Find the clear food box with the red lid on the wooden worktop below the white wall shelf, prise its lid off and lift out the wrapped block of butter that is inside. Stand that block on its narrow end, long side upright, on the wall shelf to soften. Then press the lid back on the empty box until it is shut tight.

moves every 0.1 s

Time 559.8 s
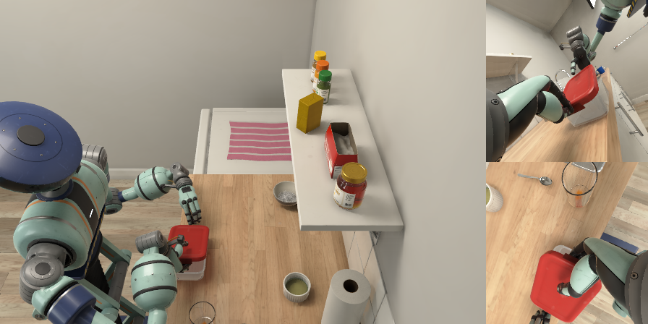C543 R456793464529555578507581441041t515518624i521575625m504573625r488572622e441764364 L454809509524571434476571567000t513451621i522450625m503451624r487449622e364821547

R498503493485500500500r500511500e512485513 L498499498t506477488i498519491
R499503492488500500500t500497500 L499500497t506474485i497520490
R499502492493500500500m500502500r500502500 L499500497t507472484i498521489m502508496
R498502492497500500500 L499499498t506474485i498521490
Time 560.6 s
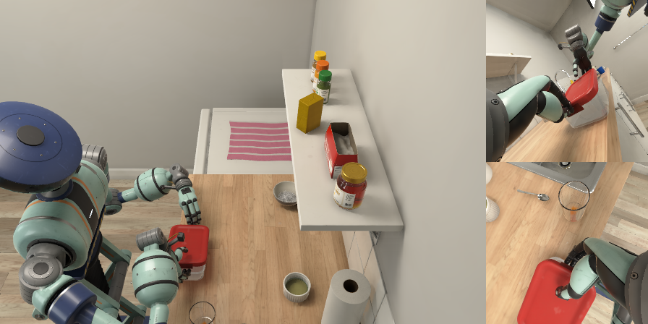C543 R456796458529566570507571430052t515513624i521580625m504580625r488581622e443759366 L454809507524571434476571567000t513451621i521450625m503450624r487449622e364821547

Lt507471482i497521489m502509495
Lt508469480i497523488m502510494
Lt507468479i497524487m501511494
Lt507467477i496525486m499512493
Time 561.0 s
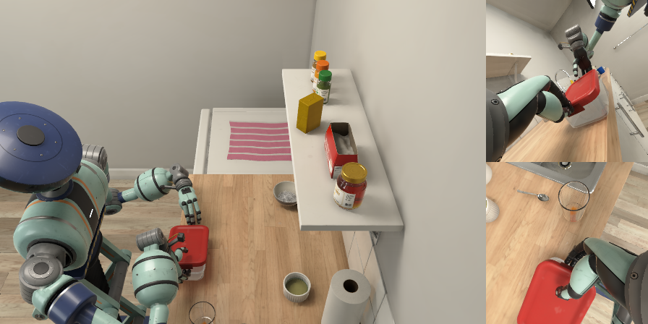C543 R456796457529566570507571430052t515513624i521580625m504580625r488581622e443759365 L454809507524571434476571567000t515451622i522449626m507450625r487449622e364821547

Lm498512493
Ri500500501
R497500500 L498499499
R496500499 L497499498t507470480i496522488m501511494
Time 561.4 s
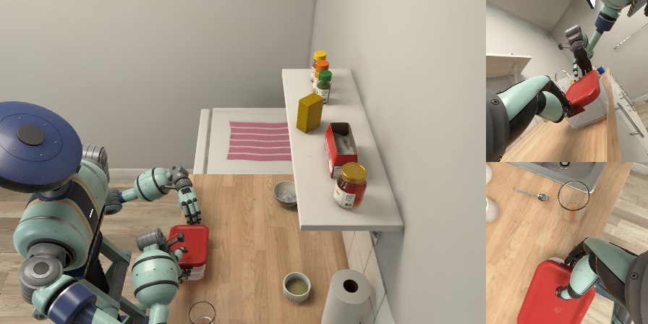C543 R455796457529566570507571430052t515513624i521581626m504580625r488581622e443759365 L454809507524571434476571567000t513449621i522452625m503450624r487449622e364821547

R495500498 L497500497t507472482i497521489
R495500497 L497500498m501510495
R496504498 L497499499i497520489
R498508499 L498499499t506475485i498519490m502509495
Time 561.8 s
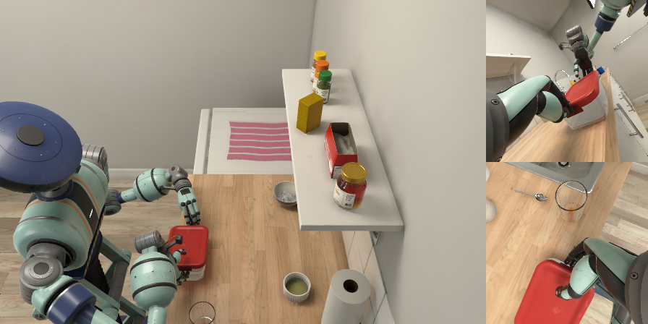C543 R454798456529566570507571430052t515513624i521581626m504581625r488580621e442760364 L454809506524571434476571567000t512449621i521452625m502450624r487449622e364821546

R498510500 Lt506481490i498515493m503506497
R498511501 Lt507477487i498517491m503508496
R498512501r499507501 Lt507471481i498521488m501511494
R498513502 Li497521488
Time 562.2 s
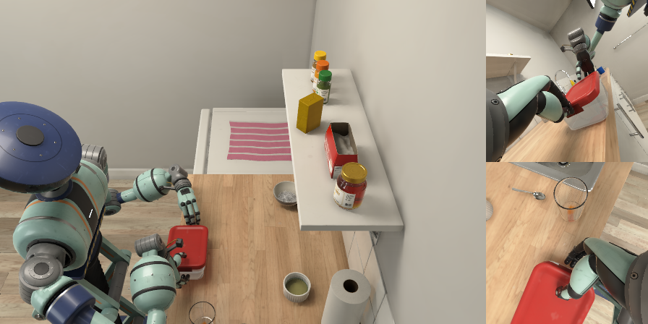C543 R454801455529566569507571430052t515513624i521581626m504580625r489569618e441762363 L454809506524571434476571567000t514450621i521453624m506449625r487449622e364821546

R498513502r498516504 Lt507468478i497522487m500512493
R498513500r498520505
R498510496r497524506
R500501491r499512502
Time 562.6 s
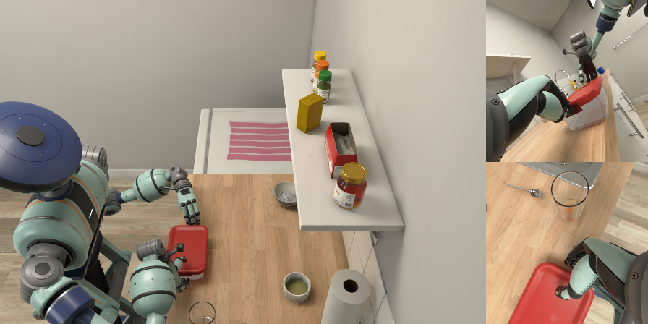C543 R454805454529566569507571430052t515513624i521580626m504580625r487587622e439764361 L454809506524571433476571567000t513449621i521453624m504449624r487449622e364821546

R500487484r500497500
R501480483r501494499
R500486489r501495499
hold
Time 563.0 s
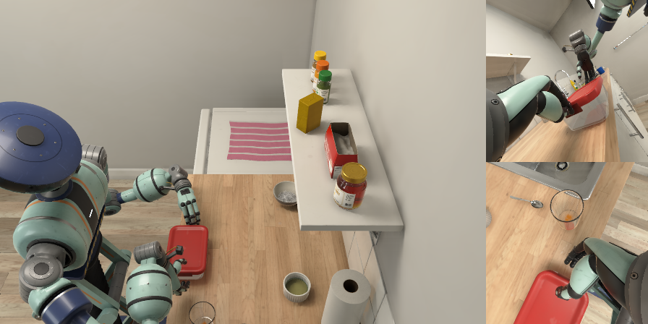C543 R455799448529565570507571430052t515513624i521580626m504580625r488582621e436760355 L453809506524571434476571567000t513449621i521453624m504449624r487449622e364821546

Rr500499500
hold
L498498501
R498499500 L496492502
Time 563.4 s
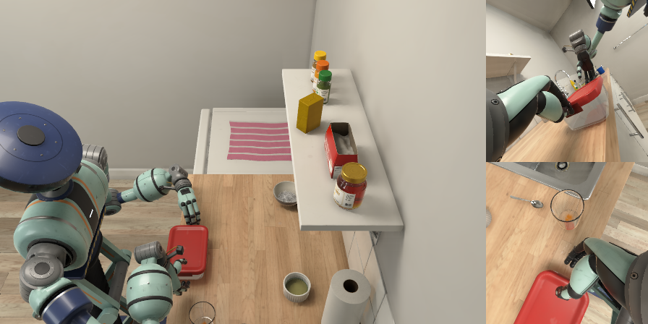C543 R455799448529566570507571430052t515513624i521580626m504580625r487581621e436760355 L453808506524571434476571567000t513449621i521453624m504449624r487449622e364821546

L495486503500499500500
L496481499
L497478492
L498480481
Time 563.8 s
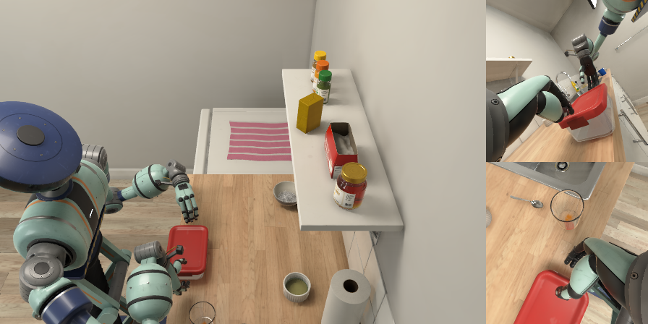C543 R455799449529566570507571430052t515513624i521580626m504580625r487581621e436760355 L453800504524571434476570567000t513449621i521453624m504449624r487449622e365821548

L498485471
L498492463e516505482
L498498460e514506477
L498503461
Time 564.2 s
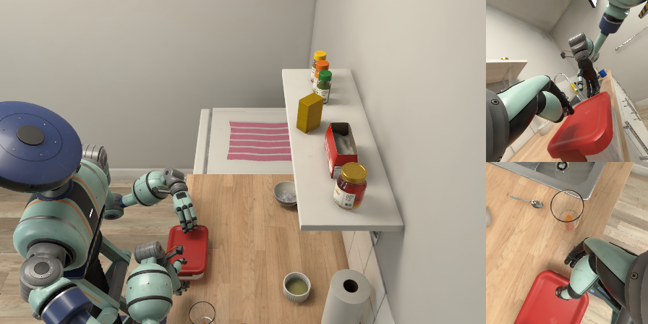C543 R455799448529566570507571430052t515513624i521580626m504580625r487581621e436760355 L453798489524571434476570567000t513449621i521453624m504449624r487449622e368822542

L498507467e508503489
L498512477e504500502
L498515487e502500503
L498513495
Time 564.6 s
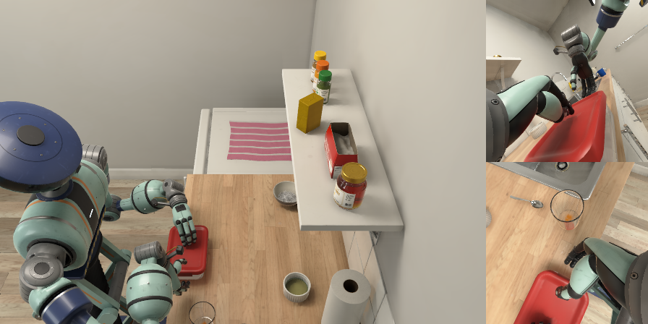C543 R455799448529566570507571430052t515513624i521580626m504580625r487581621e436760355 L453802480524571434476570567000t513449621i521453624m504449624r487449622e366823540

L498510498
L499508500
L499507500t507470480i496524487r500504500
Lt506474484i497521489m500511495
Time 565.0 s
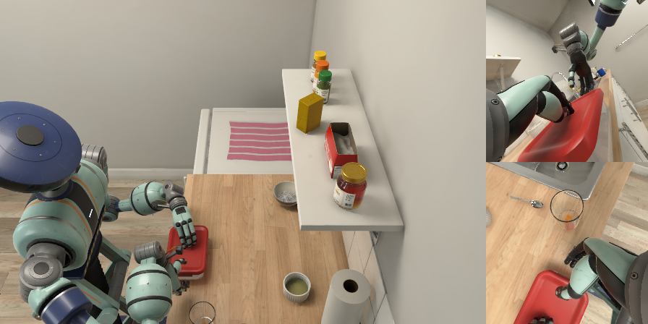C543 R455799448529565570507571430052t515513624i521580626m504580625r487581621e436760355 L452805480525570433476571566000t513449621i522453625m504449624r487451622e364823539

Lt506478488i497519491m500509496
L499500500t505483491i497516492m501508497
L500493500t505488495i498513494m503506498
L499483499t504492497i498509496m502504498
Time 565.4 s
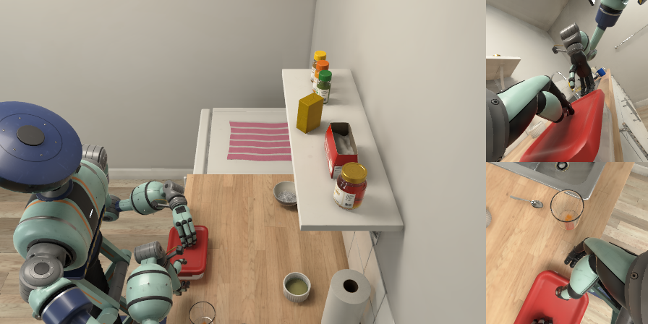C543 R455799448529566570507571430052t515513624i521580626m504580625r487581621e436760355 L452804480524571434476571567000t513450621i522454624m503450625r487453622e365823540

L498476500t503503502i499499500m501501500r500496500
L498483501t503502501
Lt504497499i500503498m501503498
Lt503500500i500502499m501502499
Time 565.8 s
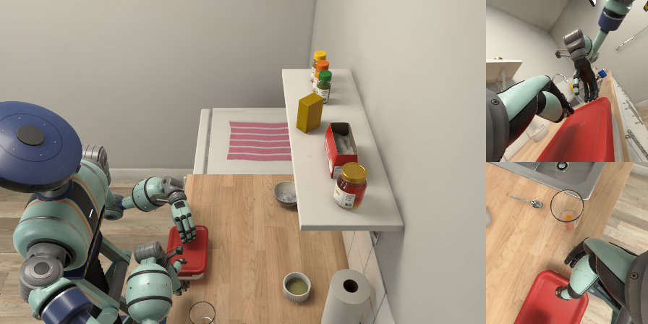C543 R455799448529566570507571430052t515513624i521580626m504580625r487581621e436760355 L452798480524571434476570567000t512451622i521453625m504449625r487449622e368823541

Lt503499500
Lt503497499i499503498m501503498
hold
hold
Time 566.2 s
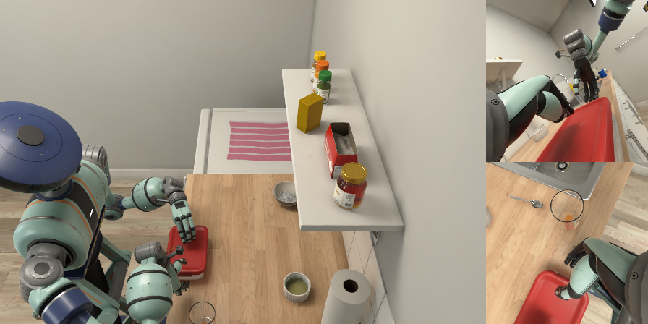C543 R455799448529566570507571430052t515513624i521580626m504580625r487581621e436760355 L452798480524571434476571567000t513451622i521453625m504449625r487449622e368823541

Lt504495498i499505498m500504498
Lt504493498
Lm500505498
Lm501504498
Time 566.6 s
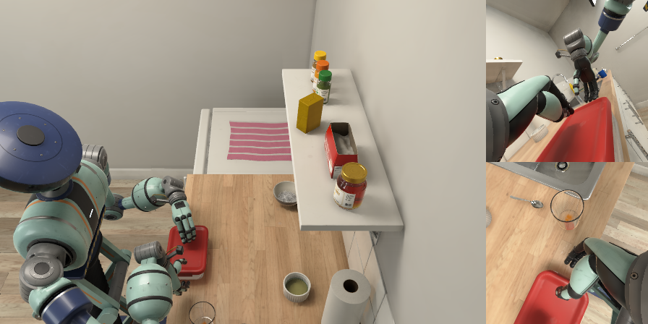C543 R455799448529566570507571430052t515513624i521580626m504580625r487581621e436760355 L452798480524571434476571567000t512450622i521453625m503449626r487449622e368823541

Lt504497499i499503498m501503498
Lt503499500i499502499
Lt504497499i499503498
Lt504492497i499506497m501505498
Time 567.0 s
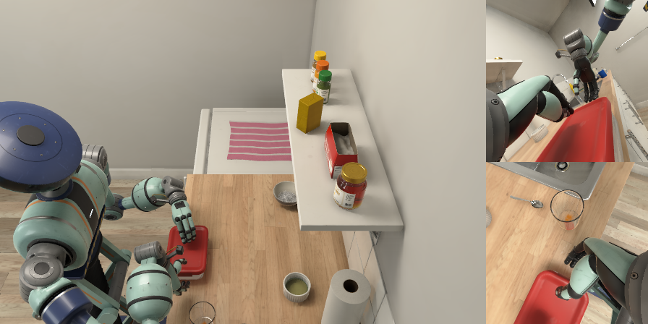C543 R455799448529566570507571430052t515513624i521580626m504580625r487581621e436760355 L452798480524571434476571567000t512451622i521452625m503449625r487449622e368823541

Lt504490496i499507497
Lm501506497
Lt504493497i499505497m501505497
hold
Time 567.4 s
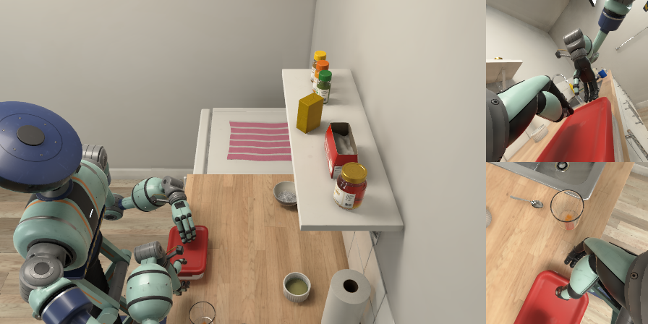C543 R455799448529566570507571430052t515513624i521580626m504580625r487581621e436760355 L452798480524571434476571567000t512451622i520453624m504449626r487449622e368823541

Lt505490496i499507497m501506497
Lt505485493i499510495m501507496
Lt506483492i499511495m501508496
Lt506480490i499513494m501509496
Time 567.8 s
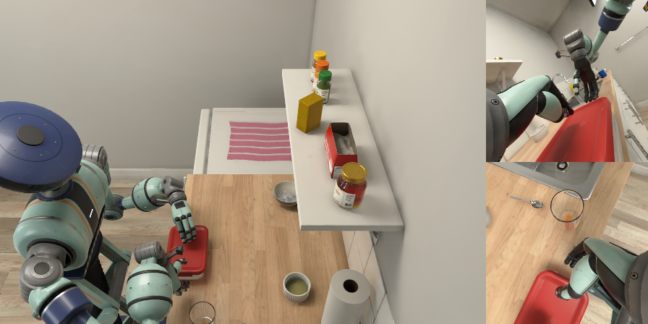C543 R455799448529566570507571430052t515513624i521580626m504580625r487581621e436760355 L452798480524571434476571567000t512450622i521454624m504449626r487449622e368823541

Lt506482491i499512494
Lt504490496i499505497m501506497
Lt503494497i498504498m501505497
Lt506477487i497513493m501510494
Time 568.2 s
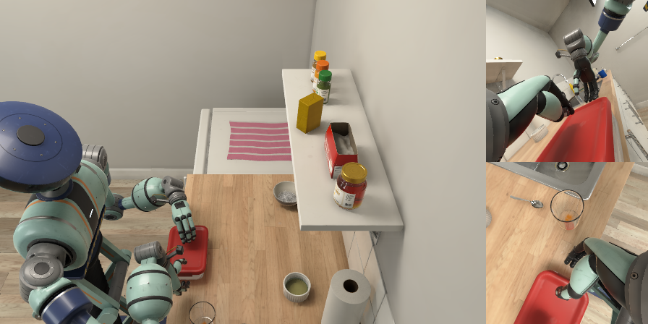C543 R455799448529566570507571430052t515513624i521580626m504580625r487581621e436760355 L452798480524571434476571567000t513450621i521453624m504448626r487449622e368823541

Lt507472482i497518490m501513493
Lt508469479i497520488m501514492
Lt508471481i498518489m502513493
Lt508470480i498519489m501514493
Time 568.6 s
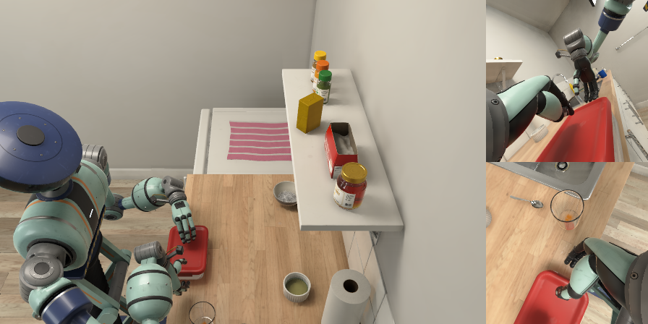C543 R455799448529566570507571430052t515513624i521580626m504580625r487581621e436760355 L452798480524571434476571567000t513449621i521455623m506447626r487449622e368823541

Lt508468478i497519489m499515492
R499495500t500498500i500502499m500502500r500502500 L499495504499500500500t507470480i498517490m499514492r500498500
R502483498t500494500i500506499m500506500r500506500 L499485515498500500500t504492495i499499499m496501497r499487502
R504472496t500491500i500509500m500509500r500509500 L498475526498500499500t502531505i502470505m499474501r499468503e519496513
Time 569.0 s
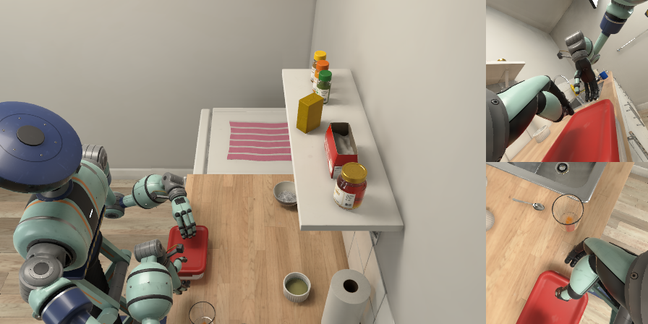C543 R456795448529566570507571430059t515510624i521584625m504584625r487585622e437758355 L452794484524570433476572565000t512448620i521454623m502445625r487442623e369822543

R505467494t500491500i500508500m500508500r500508500 L498471532497500499500t502550505i501453503m502460501r499461500e521494516
R505467490 L499471532497500499500i502458503m499467500r501473499e521493517
R505469485 L499471532497500499500t502534500i499472498m500481498r502487498e522492518
R505470481 L499471531497500499500m501491498r501492498e522492517
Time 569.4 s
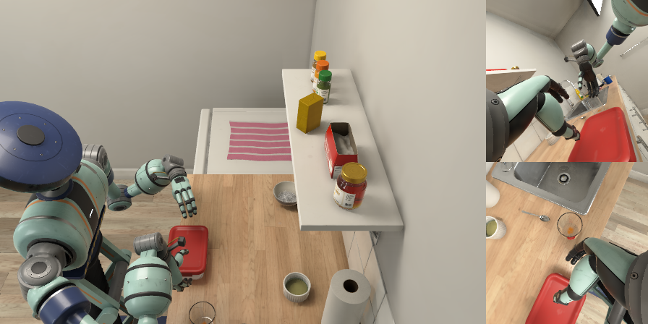C543 R459783444529566570507571430072t515503624i521590625m504590625r487591622e436749351 L452783496525567430477574563071t514496626i522410627m503409626r487409623e374820550

R505470478 L499472531497500499500t501507499
R504473480 L499474527498500499500
R501485489 L498485516
L498495505499500500500
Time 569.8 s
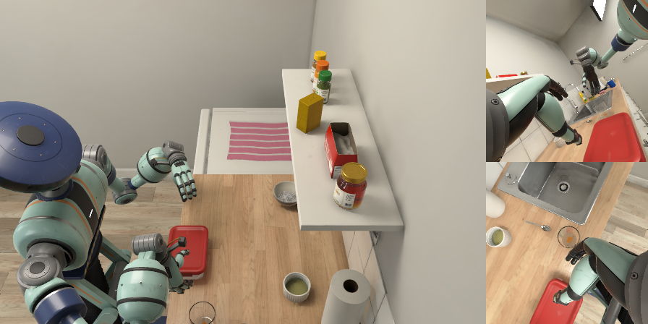C543 R461773436529565570507571430073t515503624i521590625m504590625r487591622e431744345 L452773507526565428478576561084t515503625i521404626m504404625r487404621e378816557

hold
hold
hold
hold
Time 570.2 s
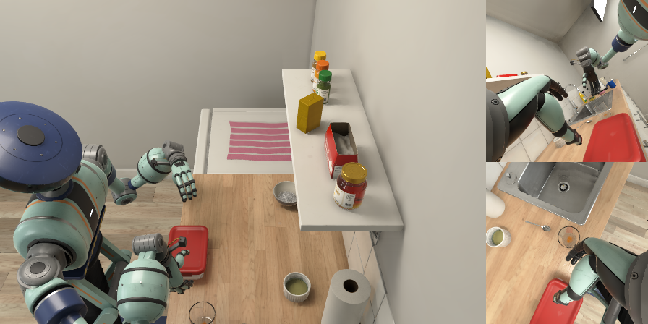C543 R461773436529565570507571430073t515503624i521590625m504590625r487591622e431744345 L452773506526564428477577560084t515503625i521404626m504404625r487404621e378817557

hold
hold
hold
hold
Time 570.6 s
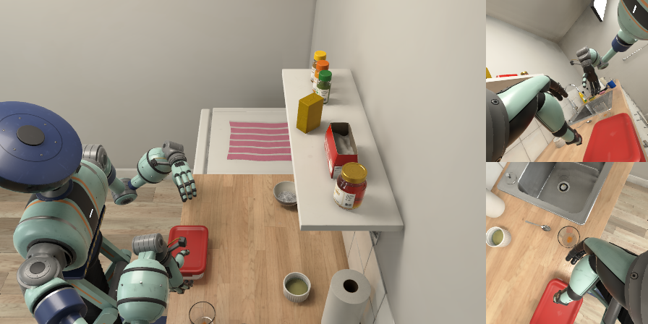C543 R461773436529565570507571430073t515503624i521590625m504590625r487591622e431744345 L452773506526564428477577560084t515503625i521404626m504404625r487404621e378817557

hold
hold
hold
hold
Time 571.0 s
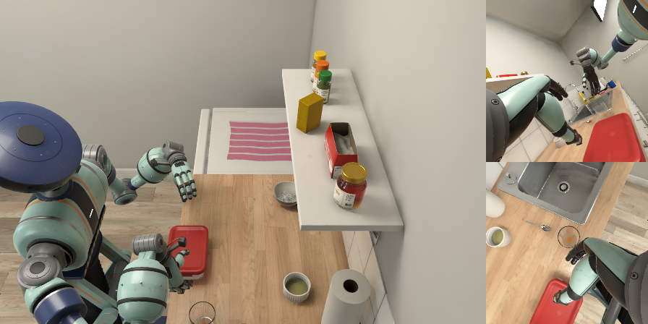C543 R461773436529565570507571430073t515503624i521590625m504590625r487591622e431744345 L452773506526564428477577560084t515503625i521404626m504404625r487404621e378817557

hold
hold
hold
hold
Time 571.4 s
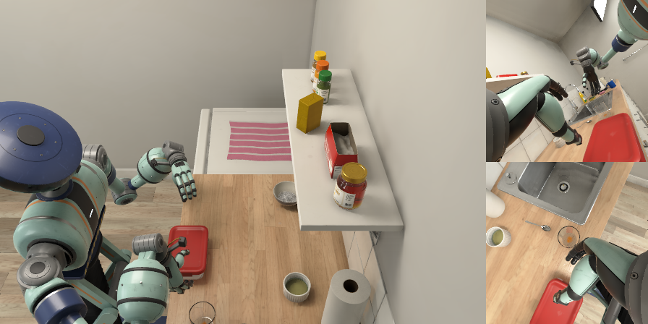C543 R461773436529565570507571430073t515503624i521590625m504590625r487591622e431744345 L452773506526564428477577560084t515503625i521404626m504404625r487404621e378817557

hold
hold
hold
hold
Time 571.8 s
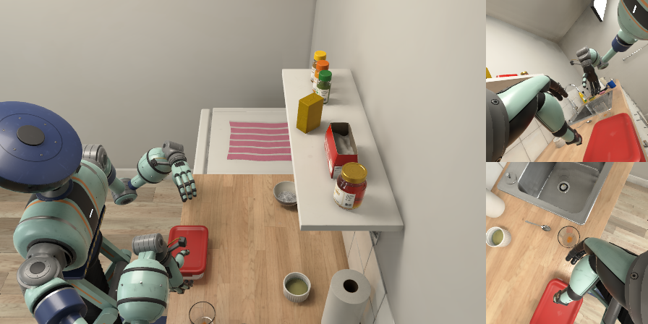C543 R461773436529565570507571430073t515503624i521590625m504590625r487591622e431744345 L452773506526564428477577560084t515503625i521404626m504404625r487404621e378817557

done
